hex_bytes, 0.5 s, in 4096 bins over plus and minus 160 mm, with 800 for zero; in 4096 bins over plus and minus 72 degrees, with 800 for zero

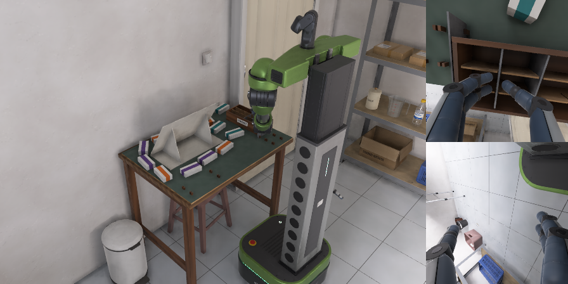R 706 1626 1816, 55 75 -36, -62 66 42, 126, tips 0 -75 146, 12 74 147, -12 74 147. L 282 1281 2218, 2 100 -6, -73 6 68, 15, tips 0 17 145, 12 -16 146, -12 -15 146. Base. Camera 2168, 0 55 83, 100 0 0

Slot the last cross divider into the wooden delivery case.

8008008008008008000008008008008008008008008008009EA6936EA7EA7EA812D0180082B8068007D28028007BE803800800800
